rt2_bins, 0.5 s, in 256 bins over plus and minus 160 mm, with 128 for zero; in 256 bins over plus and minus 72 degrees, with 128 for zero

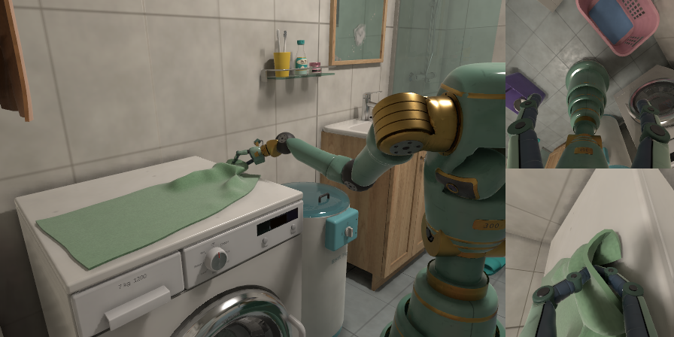R -340 -537 892, -9 -93 -36, -47 36 -81, 0, tips 0 -3 93, 0 5 96. L 358 -3 1022, 0 0 -100, 0 -100 0, 83, tips 0 50 96, 0 -49 97. Camera 711 -394 1204, -95 -8 -30, -7 100 -3

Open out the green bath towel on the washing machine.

0 121 140 132 122 122 126 255 128 128 128 128 128 128 128 128 128 128 128 128 0 128 128 128 128 128 128
